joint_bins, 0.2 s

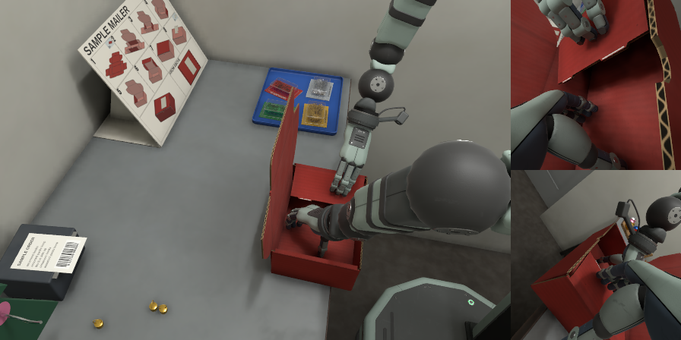R joints 118 5 -1 112 -36 4 -96, 429 -95 841, 20 0 -98, 3 100 0, 81, tips 13 -11 103, 18 90 104, 3 90 105, -10 91 102. L joints 100 9 29 100 2 25 -59, 483 39 774, 8 7 -99, -69 73 0, 73, tips 11 1 105, 17 -83 106, 3 -86 105, -11 -85 103. Torso joints 749. Base. Camera 507 538 1504, 13 -67 -73, -98 -21 2

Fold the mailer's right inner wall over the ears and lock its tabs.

128 128 128 128 128 128 128 255 128 128 128 128 128 128 128 128 128 128 128 128 128 128 128 128 128 128 128 244 128 128 128 128 128 128 128 128 128 128 128 128 128 128 128 128
